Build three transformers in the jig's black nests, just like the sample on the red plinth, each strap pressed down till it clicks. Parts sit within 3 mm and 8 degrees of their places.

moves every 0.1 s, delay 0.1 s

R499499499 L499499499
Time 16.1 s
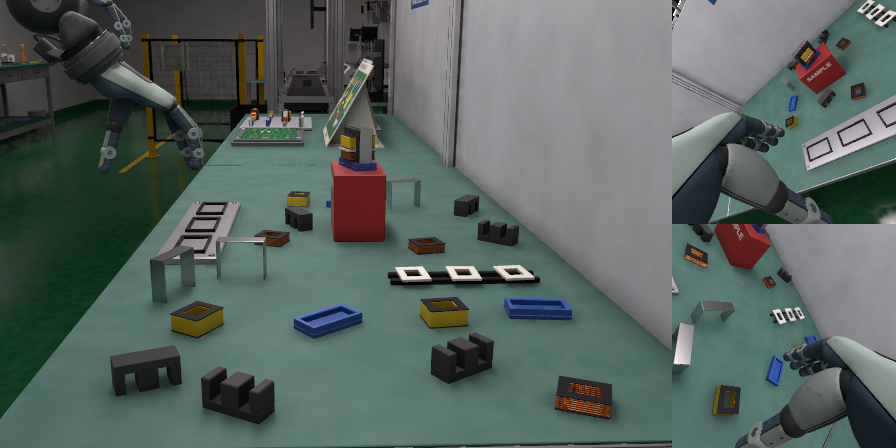C515 R447536443500600500591500542081t513490603i518589604m503589605r489590602e373447406 L399504547500600500409500458081t513510603i518411604m503411605r489410602e307456531

R499500499 L499500499
hold
Re506496502 Le502496503
Re508493503 Le501493505
Re509491505 Le501491506
R499501499e510491505 Le502490506
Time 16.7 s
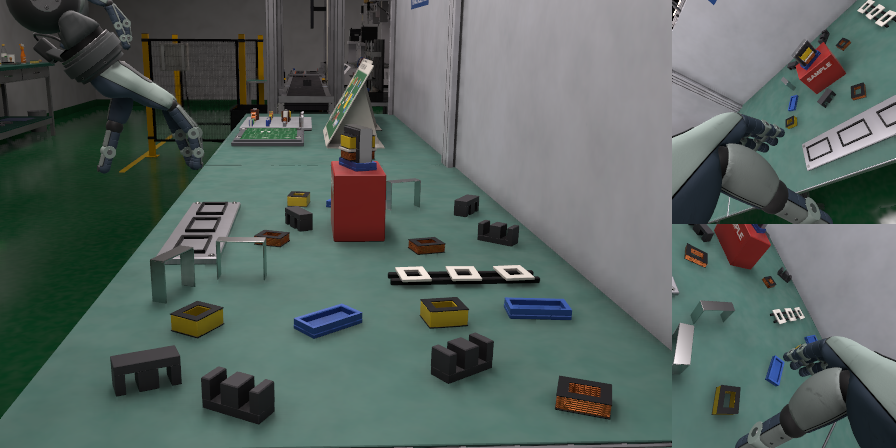C515 R447536443500600500591500542081t513490603i518589604m503589605r489590602e374445406 L399504547500600500409500458081t513510603i518411604m503411605r489410602e307454532

Re512489505 Le502488506
Re513489506 Le502487507
Re513488507 Le503486507
Re514488507 Le503486508
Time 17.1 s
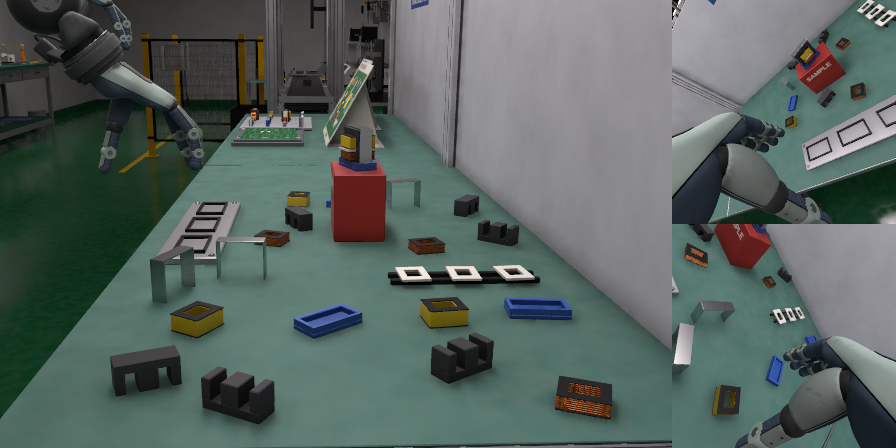C515 R447536443500600500591500542081t513490603i518589604m503589605r489590602e378441408 L399504547500600500409500458081t513510603i518411604m503411605r489410602e307449535

Re515488507 L499500499e504486508
Re515489507 Le504485507
Re515489507 Le505485507
Re515490507 Le505485507
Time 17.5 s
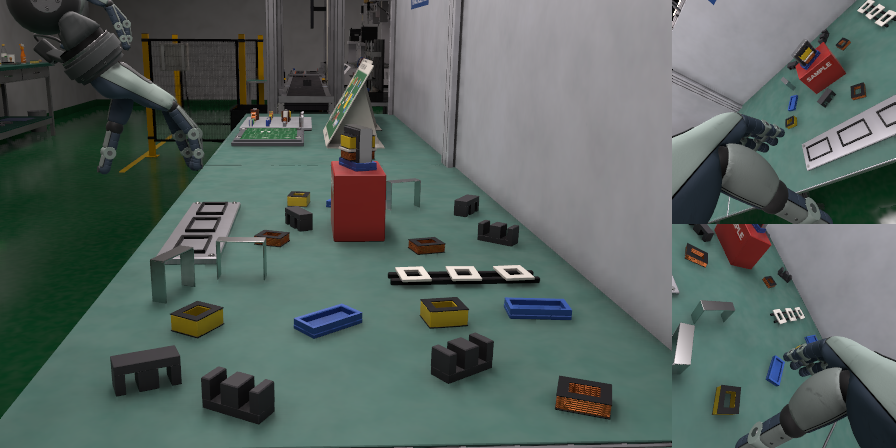C515 R447536443500600500591500542081t513490603i518589604m503589605r489590602e383435411 L399504547500600500409500458081t513510603i518411604m503411605r489410602e308443538

Re515490507 Le505485507
Re514491506 Le506486506
Re512493506 Le506488505
Re511495505 Le505490504
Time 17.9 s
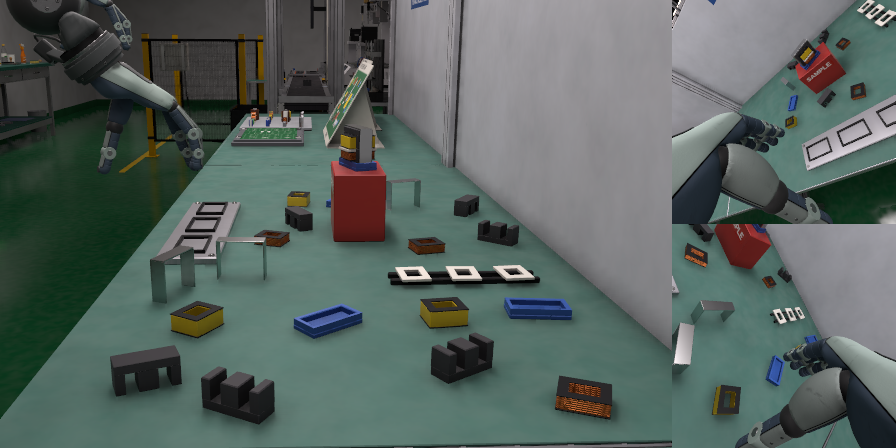C515 R447536443500600500591500542081t513490603i518589604m503589605r489590602e388431413 L399504547500600500409500458081t513510603i518411604m503411605r489410602e309437540

Re509496504 Le505492504
Re507497503 L499498499e504493503
R499498499 Le504495502
L499498498
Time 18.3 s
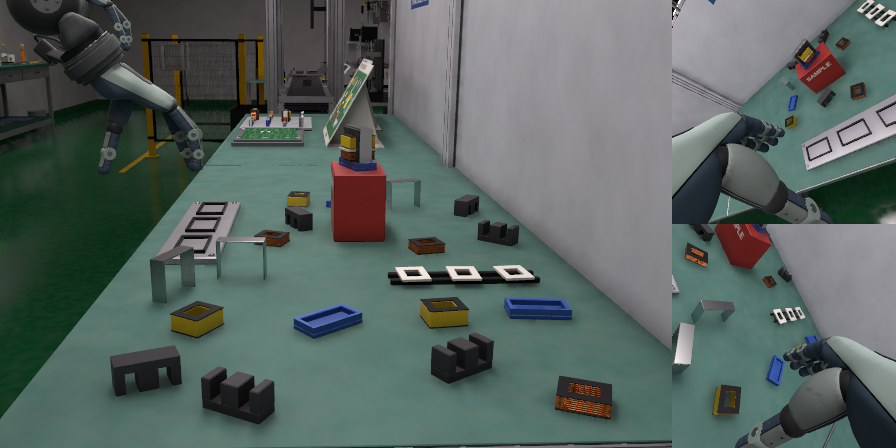C515 R447536443500600500591500542081t513490603i518589604m503589605r489590602e392428415 L399504547500600500409500458081t513510603i518411604m503411605r489410602e310433542

hold
hold
hold
hold
hold
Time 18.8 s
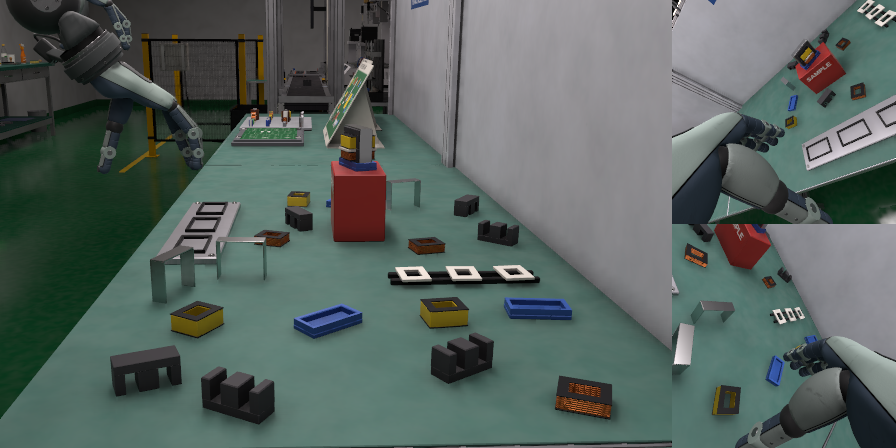C515 R447536443500600500591500542081t513490603i518589604m503589605r489590602e392428415 L398504546500600500409500458081t513510603i518411604m503411605r489410602e311432542

Li501500500r500513501
L499499499i502500500m501500500r500537494
Lm502500500r502553471
Lr502541456
hold
